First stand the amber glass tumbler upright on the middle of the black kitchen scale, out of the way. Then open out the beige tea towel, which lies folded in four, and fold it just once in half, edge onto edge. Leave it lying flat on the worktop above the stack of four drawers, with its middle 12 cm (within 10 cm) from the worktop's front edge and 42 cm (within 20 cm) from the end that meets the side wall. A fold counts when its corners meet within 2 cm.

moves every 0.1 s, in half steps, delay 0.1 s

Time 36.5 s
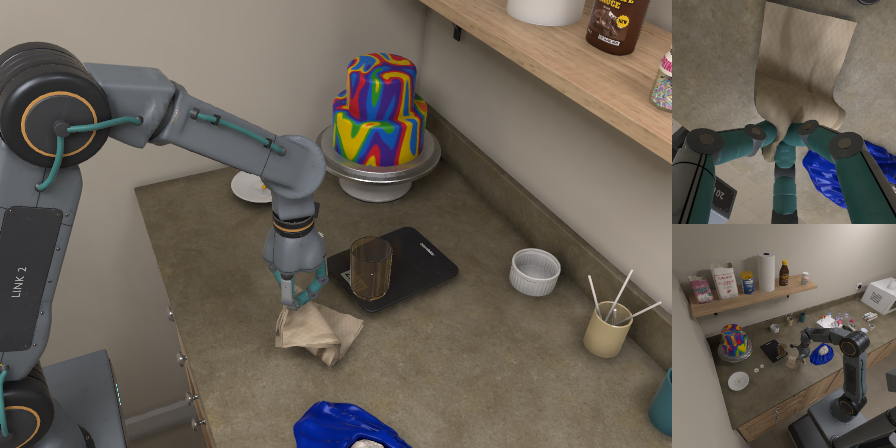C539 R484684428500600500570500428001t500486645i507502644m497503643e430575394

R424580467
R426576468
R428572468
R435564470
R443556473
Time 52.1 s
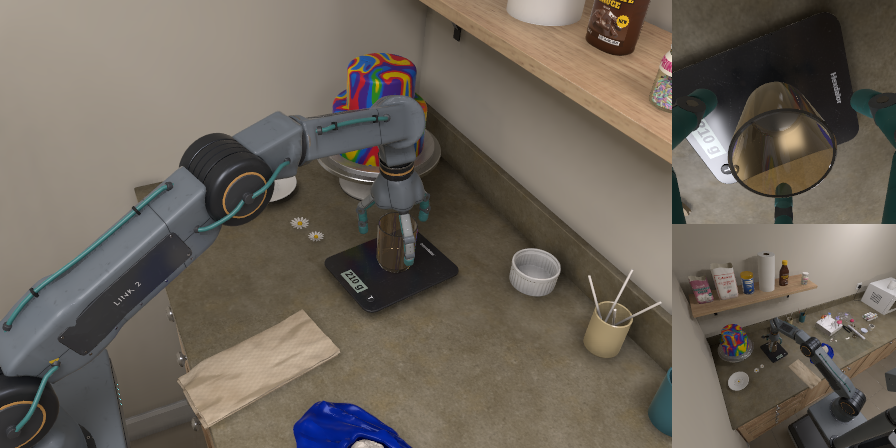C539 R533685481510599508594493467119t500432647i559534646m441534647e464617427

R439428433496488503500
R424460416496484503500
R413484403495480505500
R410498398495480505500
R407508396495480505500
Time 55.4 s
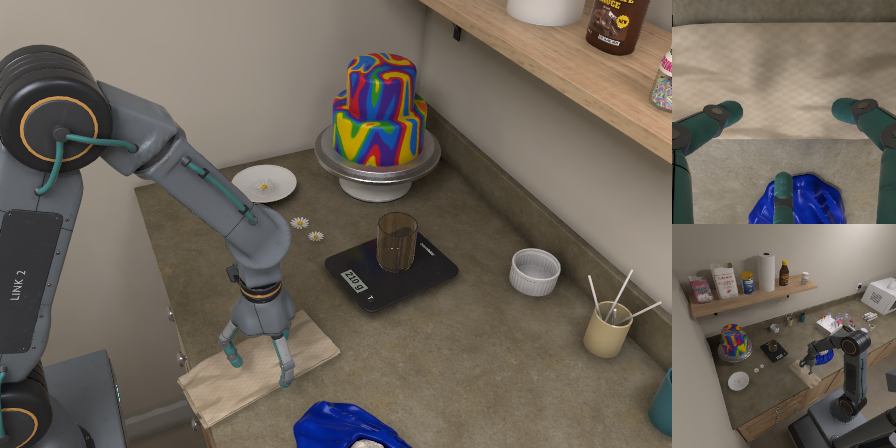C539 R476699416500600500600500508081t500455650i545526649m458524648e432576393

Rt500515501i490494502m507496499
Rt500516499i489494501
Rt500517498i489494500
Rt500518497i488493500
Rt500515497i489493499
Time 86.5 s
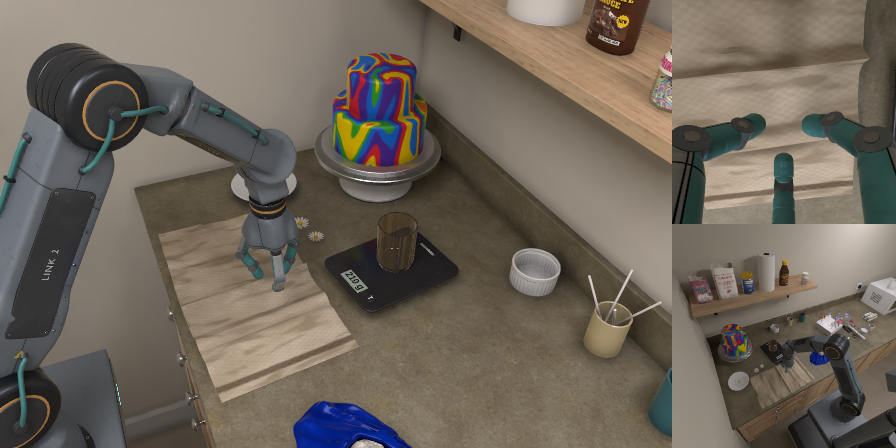C539 R477696454500600501598500482035t500474647i522513646m478512646e434582409

R525530362500482500500
R523528371500482500500
R516520407
R508510449
R502502481498498500500
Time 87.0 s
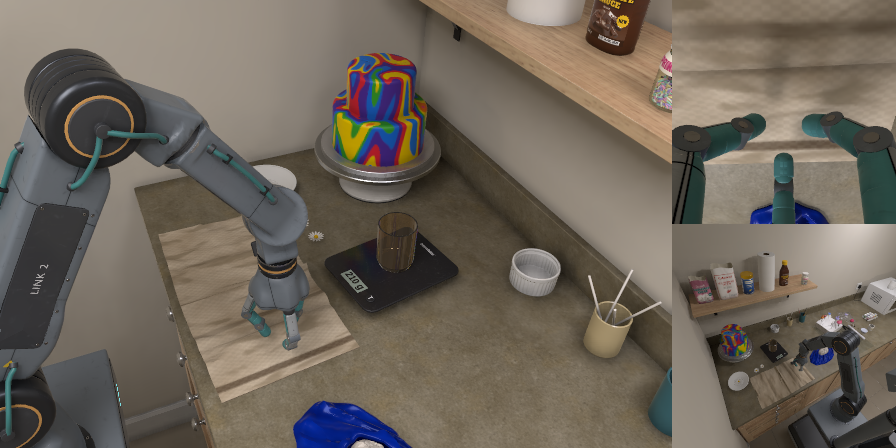C539 R481701430499600502600501493035t500474647i522513646m478512646e437580400

hold
hold
hold
Rt500509502i493496501m489507501
Rm488507501
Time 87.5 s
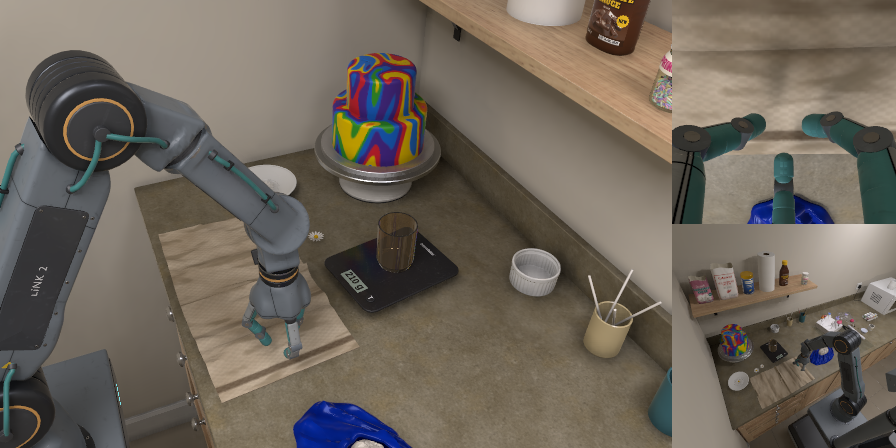C539 R481702428499600502600501494035t500476647i521513647m476513647e437580399

Rt500511500i493496501m488507501
Rt500510498i492495500m488507500
Ri492495499m489507499
Ri494496499m490506499
hold
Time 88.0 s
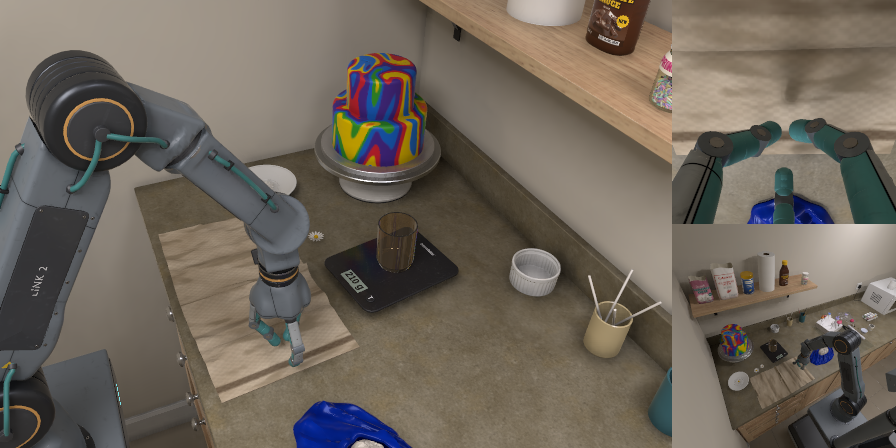C539 R481702428499600502600501494030t500490646i510506647m458524647e437580399

hold
hold
R497518496
R497534495
R497540495
R497532496
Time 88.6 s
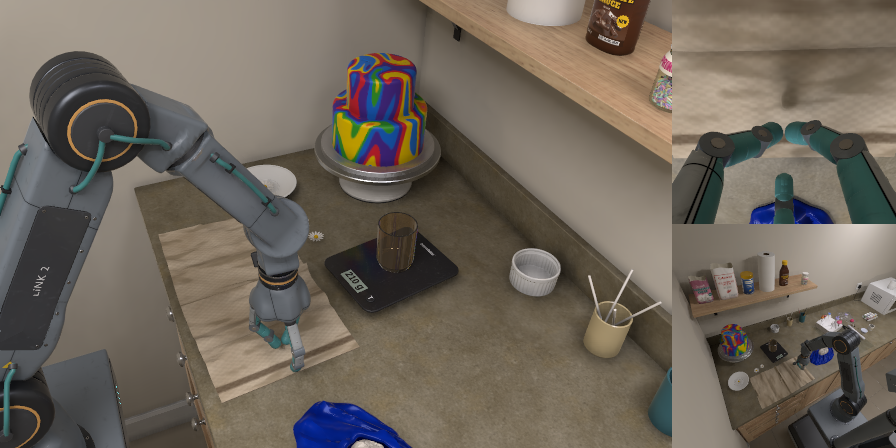C539 R481704427499600501600501494031t500490646i508505647m455526647e439581400

R498518498
hold
R500502500
Rm499500500
hold
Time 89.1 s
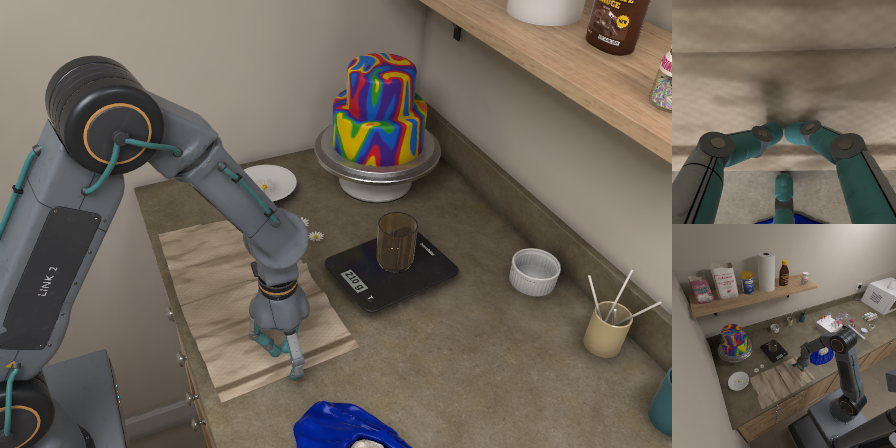C539 R481708427499600501600501494031t500490646i508505647m455526646e441582402

Rm498501501
Rm511494501
hold
hold
hold
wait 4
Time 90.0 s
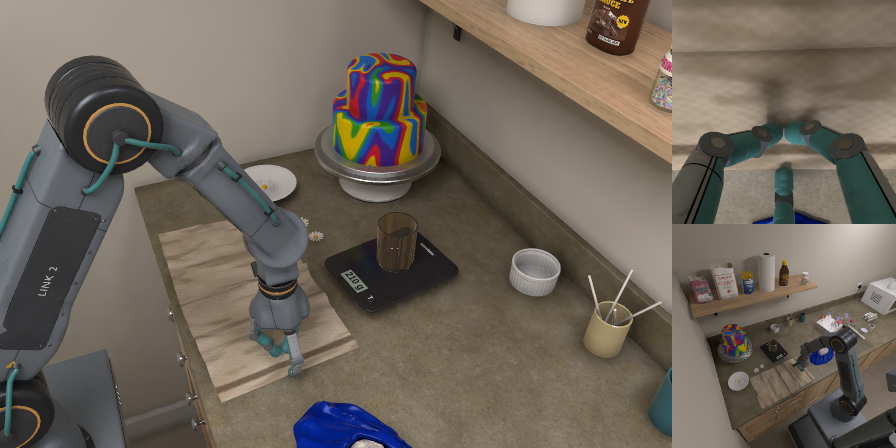C539 R481708427500600501600500493026t500490646i508505647m463522647e441582402

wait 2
Rt500504500i495497500m505497499
R500500500
Rt500504501i495497500m505497500
Rt500505500i495497500m504498500
R500500498t500506499m504498500
Rt500507499m504497500
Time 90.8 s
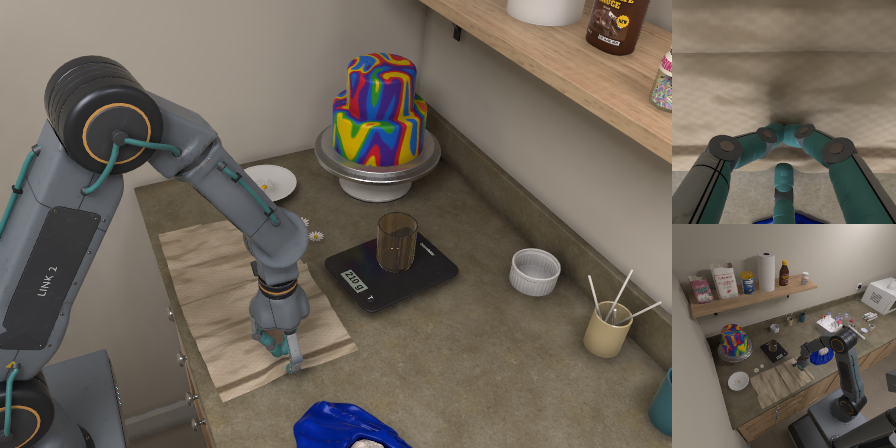C539 R481708427499600501600501494016t500493648i504504648m469518647e441582401

Rm504497500
Rm504498500
Rm504498500
Rm504498500
Rm504498500
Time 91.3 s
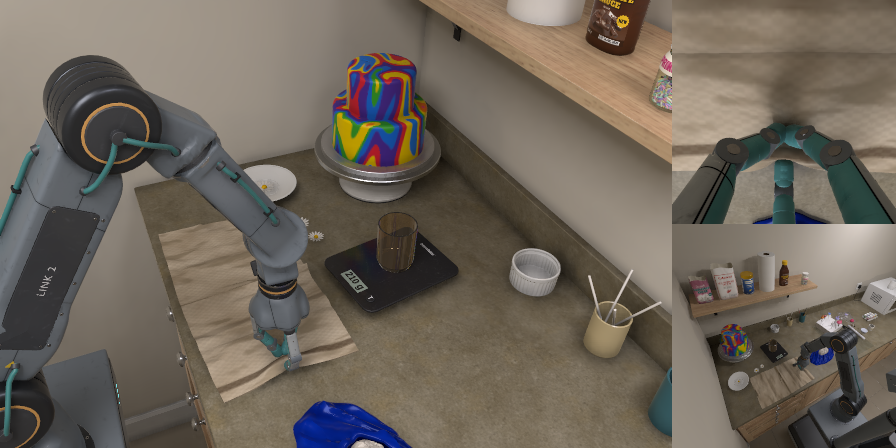C539 R481707427499600502600501494012t500495649i504505649m474515647e441582401

Rm504498500
Rm504498500
Rm504497500
Rm504497500
Rm504497500
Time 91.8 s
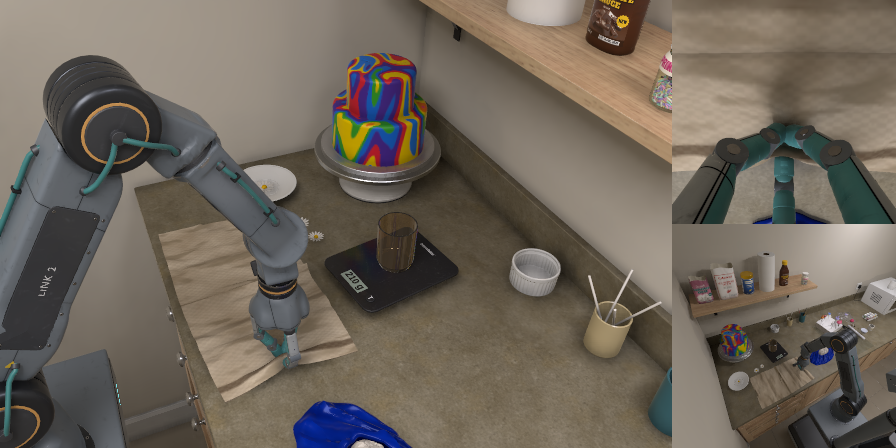C539 R481707427499600502600501494007t500495649i504505649m480511647e441582401

Rm505498500
Rm505498500
Rm505498500
Rm505497500
Rm505497500
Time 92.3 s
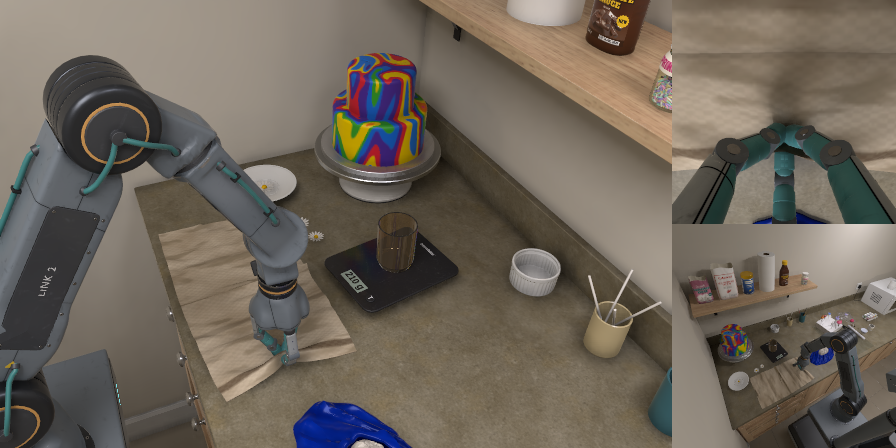C539 R481707427499600502600501494003t500495649i504505649m486508647e441582401

Rm505497500
Rm505497499
Rm506496499
Rm506496499
Rt500511494i489491493m508495495
Rt500519489i478485484m519489487
Rt500528482i469480472m529484477
R500502498t500530479i466478467m532482473
R498496500m532482473
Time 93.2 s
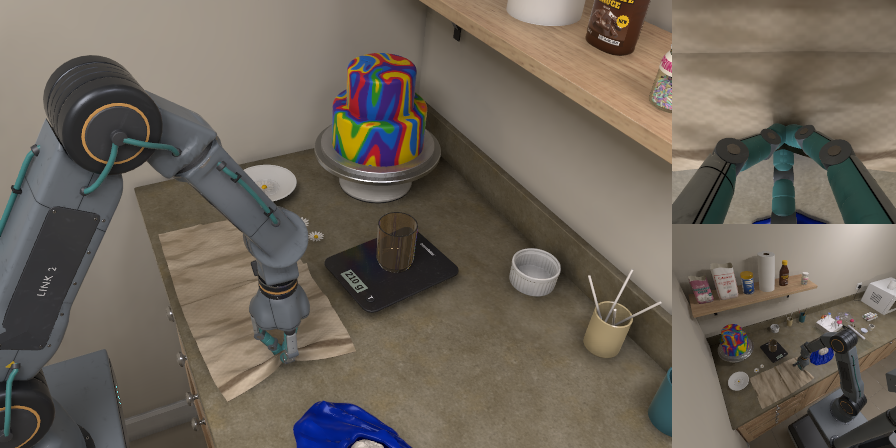C539 R481707427499600502600501494000t500496649i504505649m489506647e441582401

R495478507
R492458512
R491444516
R493446514
R494464509
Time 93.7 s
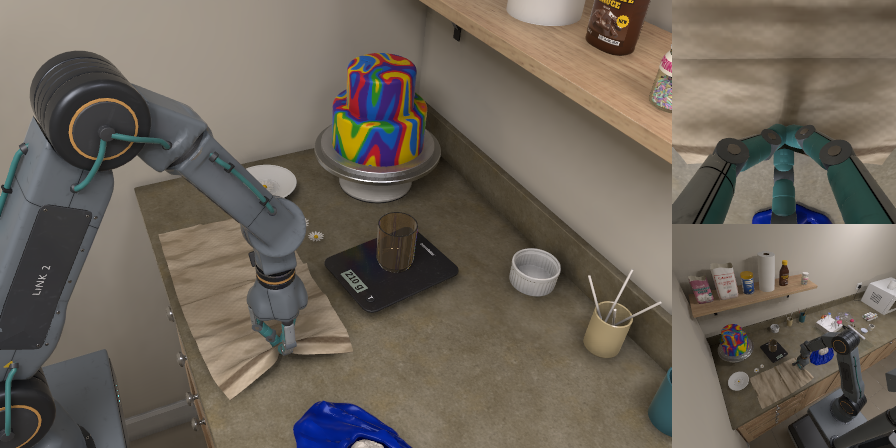C539 R480701429499600502600501494000t500496648i504505649m490506647e436579400

hold
hold
hold
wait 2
R492468520496502499500
R482438540491504496500
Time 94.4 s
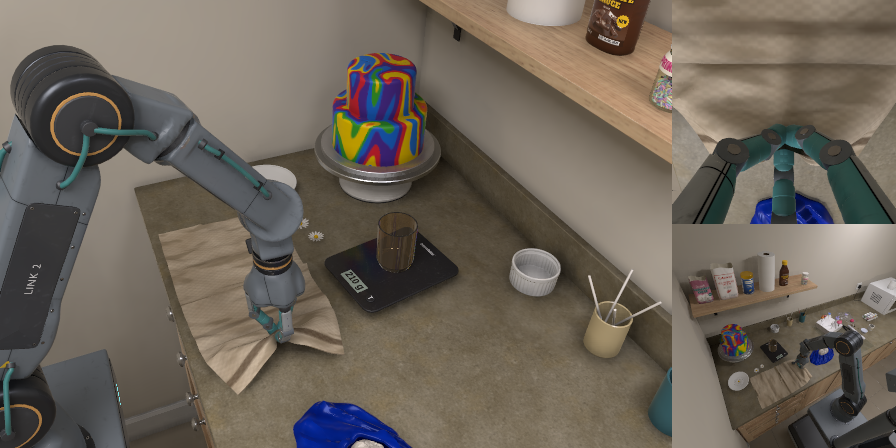C539 R479698430499600501600501493000t500496648i504505649m490506647e434578399

R473414559489506494500
R470410563486508493500
R467408570484506493500
R464408575484504493500
R461410581485502495500
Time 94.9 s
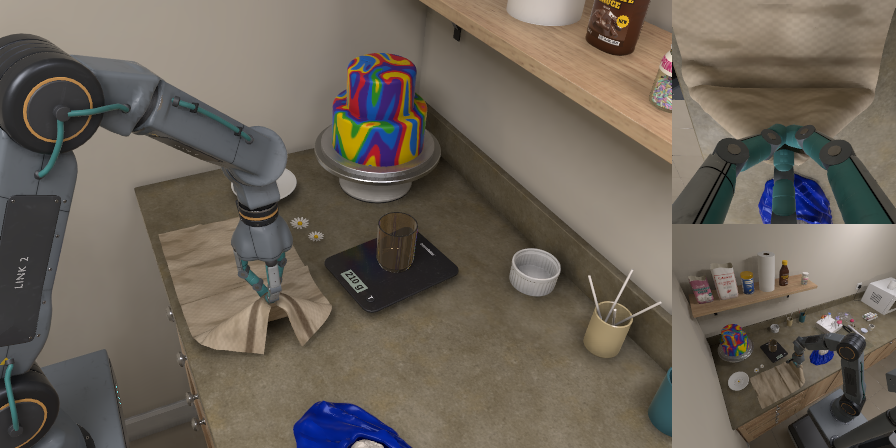C539 R474681443503600492599496490000t500496648i504505649m490506647e424575402

R459416588485500495500
R456428595482500493500
R453442601482500491500
R451468608482500491500
R449496610482500491500
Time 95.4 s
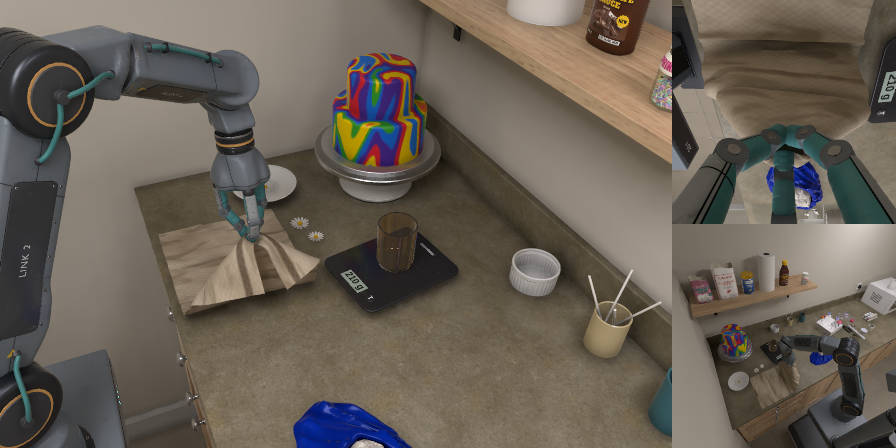C539 R465666462509598480599489490000t500496648i504505649m489506647e420579413

R452530606482500493500
R454556597485500495500
R459574590487500497500
R462582583491500496500
R467582576493500495500
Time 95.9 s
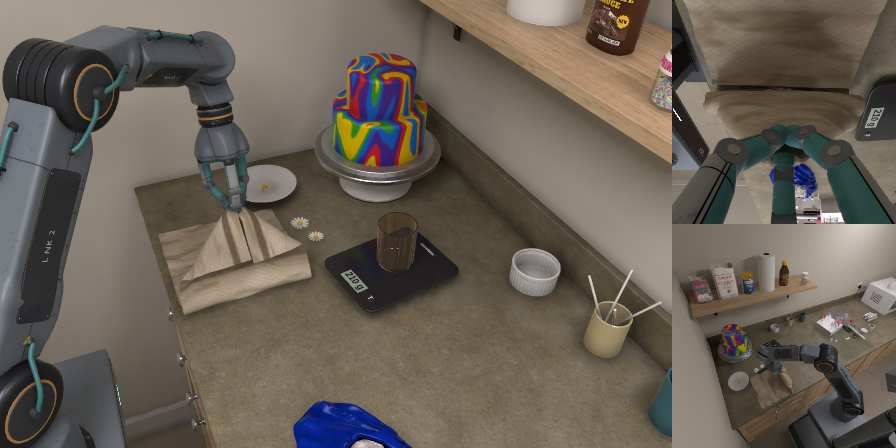C539 R456674483513594468598484492000t500496648i504505649m490506647e420592435

R469578570
R470576565498500498500
R472574561
R473572557
R476566552
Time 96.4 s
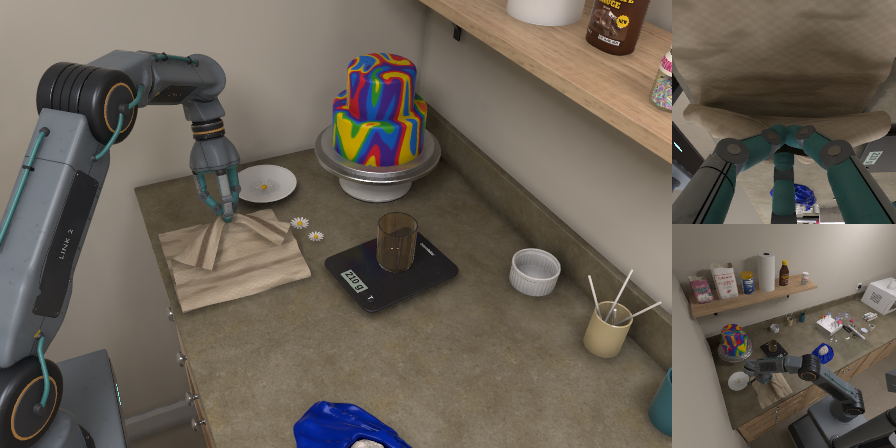C539 R450690497514593465598482492000t500496648i504505649m490506647e419606449

R480560543
R483554536
R488548529
R490538522
R495524513
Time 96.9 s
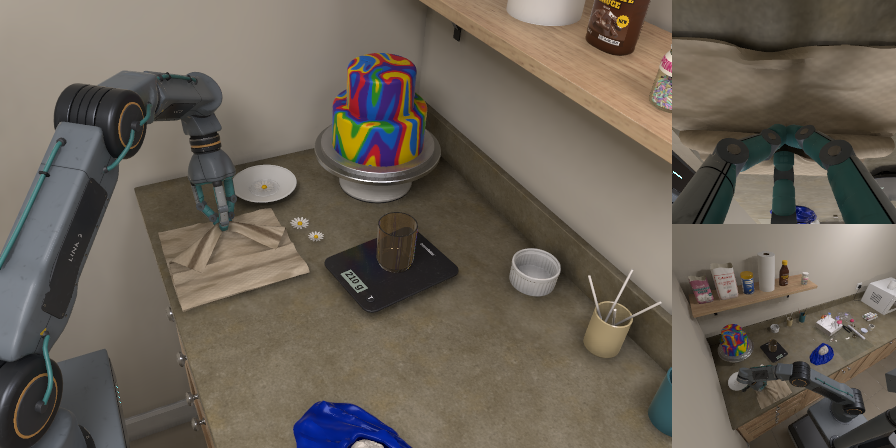C539 R446702505514593465598482492000t500496648i504505649m490506647e418615456

R497512505
hold
hold
hold
hold
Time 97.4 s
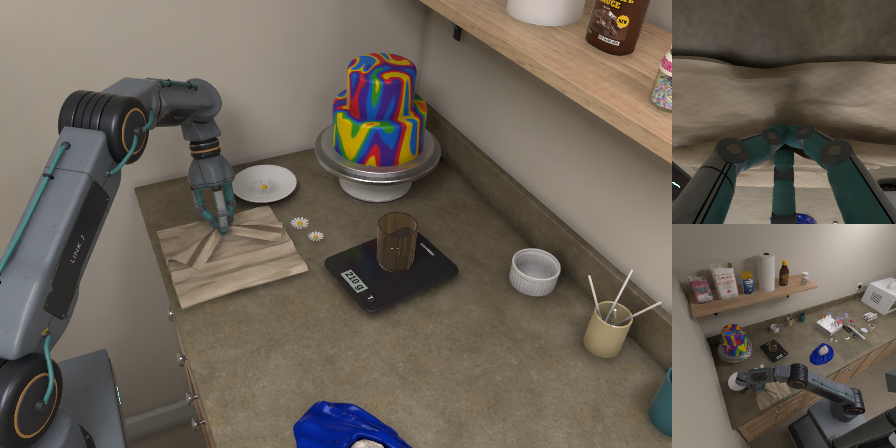C539 R445705507514593466598482492000t500496648i504505649m490506647e418618458

hold
hold
hold
R507466484
R514434469
R519408455502500502500
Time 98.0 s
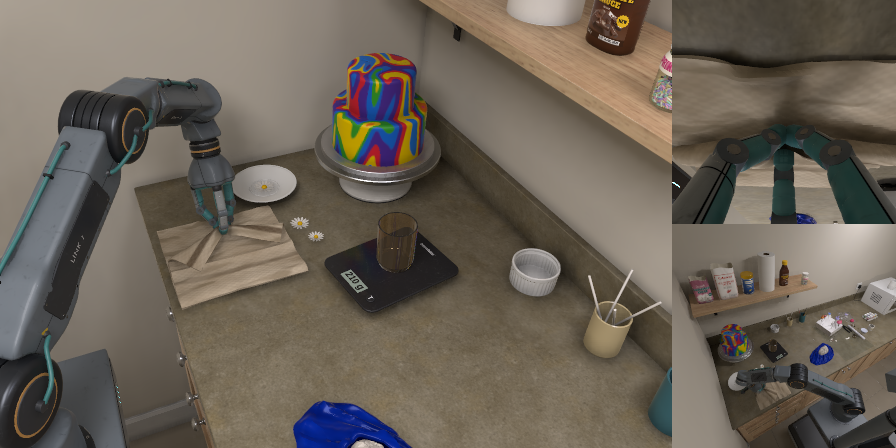C539 R446703506514593466598482492000t500496648i504505649m490506647e418615455

R521402445504500501500
R524400438505500503500
R528400429505500503500
R533402422507500503500
R534406418507500503500
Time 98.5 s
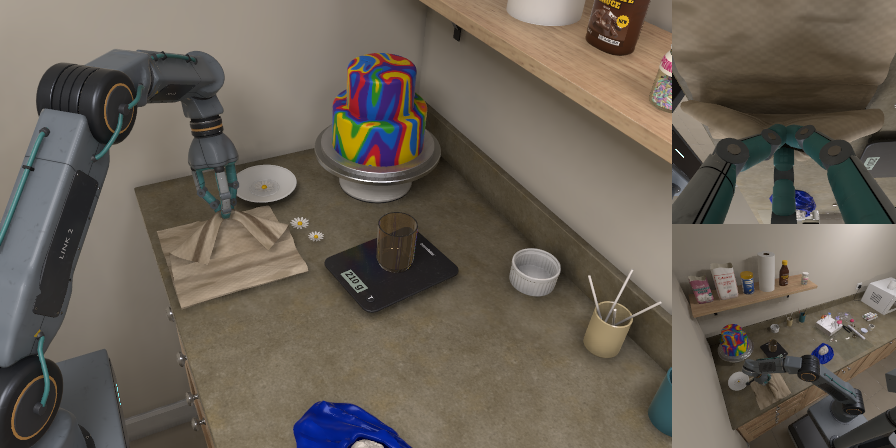C539 R451683495513594469598484492000t500496648i504505649m490506647e419597441

R537412413507500503500
R538418407507500505500
R539424402507500505500
R541430400509500504500
R543440399509500504500
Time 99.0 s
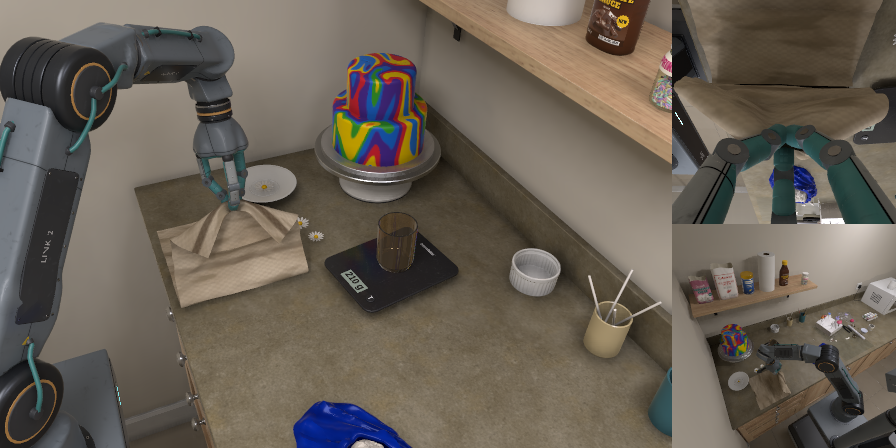C539 R459666476511596475599487491000t500496648i504505649m490506647e420583421

R541452400509500504500
R541462402507500503500
R540472404507500503500
R539476408507500503500
R537480413507500503500
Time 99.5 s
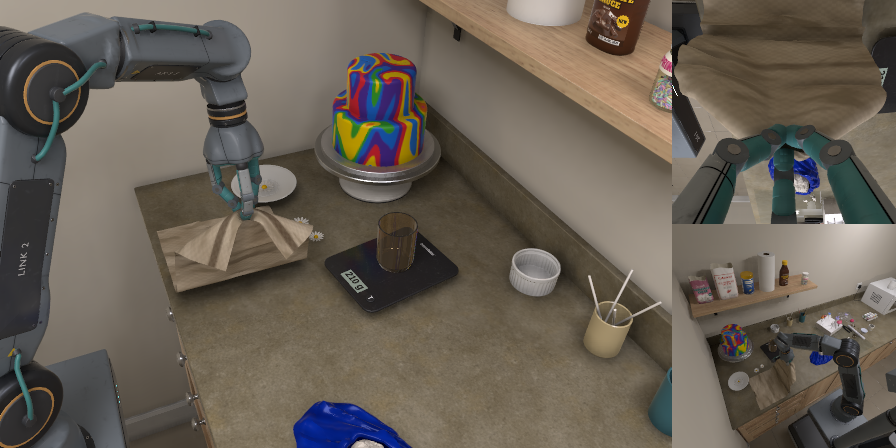C539 R467657457508598481599490490000t500496648i504505649m490506647e418575404

R526486438
R513492465502500502500
hold
R501498496
hold
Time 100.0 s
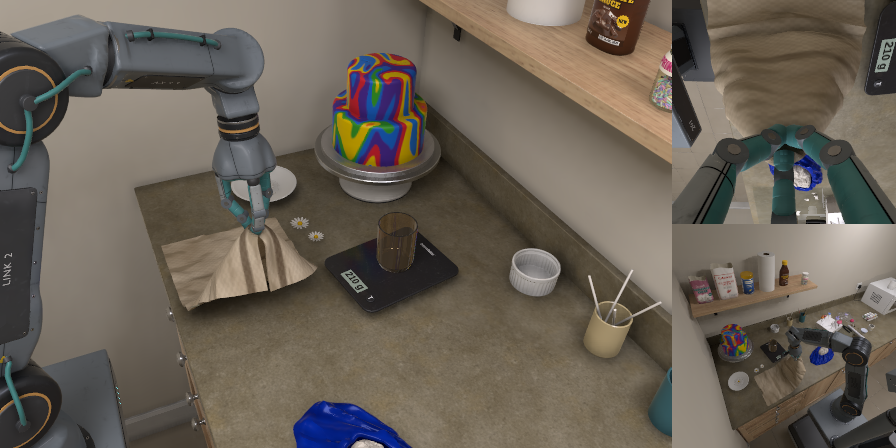C539 R471655447507598484599492490000t500496648i504505649m490506647e417573399

hold
hold
hold
hold
hold
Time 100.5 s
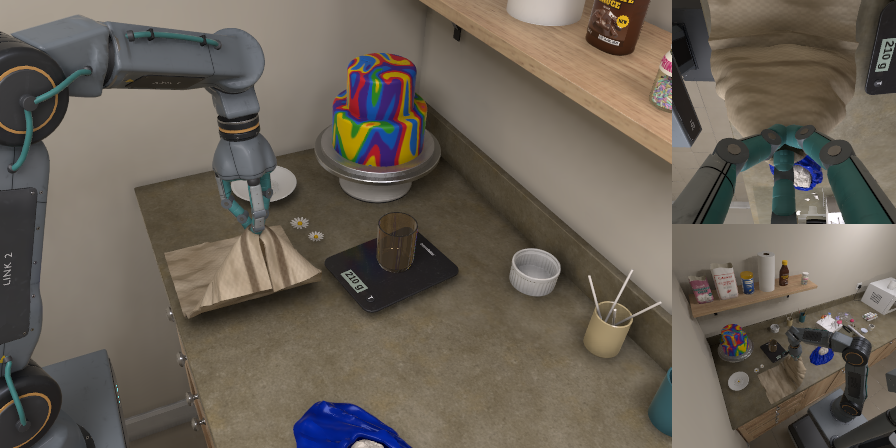C539 R471655447507598484599492490000t500496648i504505649m490506647e418573399

hold
hold
hold
hold
hold
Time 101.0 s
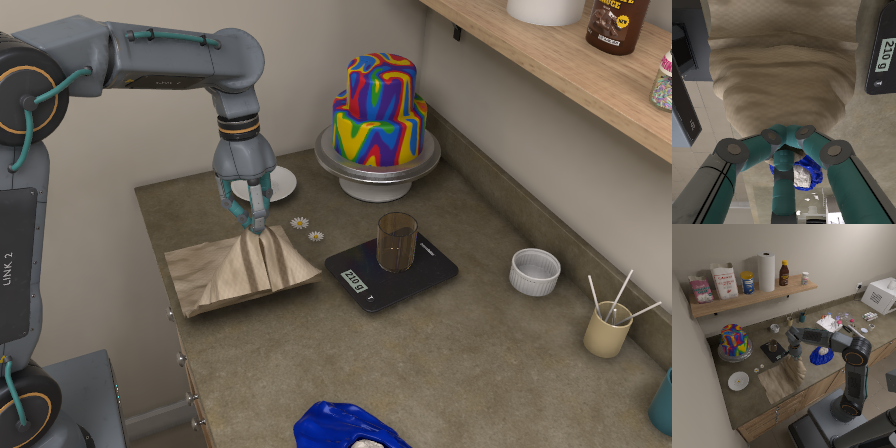C539 R471655447507598484599492490000t500496648i504505649m490506647e418573399

hold
hold
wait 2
R486504533495500497500
R471510567489500494500
R460528592484500493500
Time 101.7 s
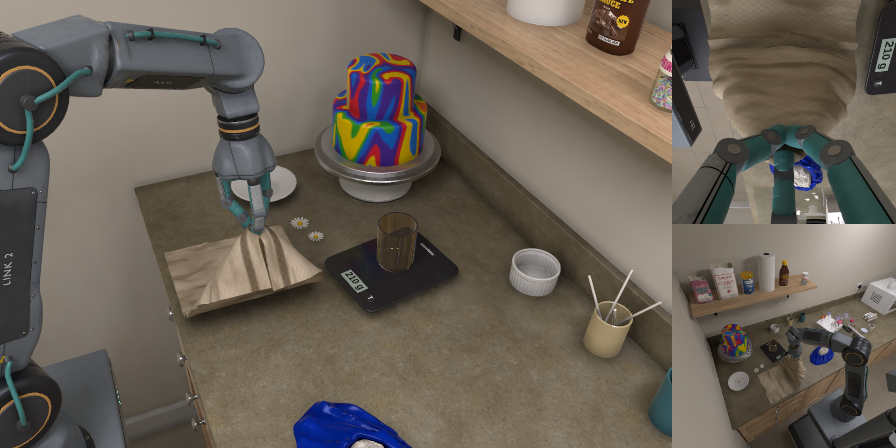C539 R470656449507598483599491490000t500496648i504505649m490506647e418574403

R458546596482500493500
R461562590482500493500
R464572583484500493500
R465576577486500493500
R468576572489500494500
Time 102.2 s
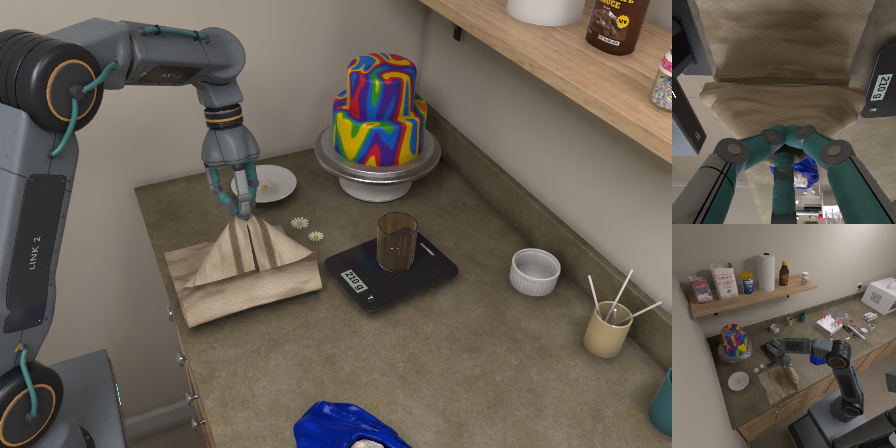C539 R462666468512595470598485492000t500496648i504505649m490506647e420583422

R469576570489500494500
R472572565489500494500
R479552545
hold
hold
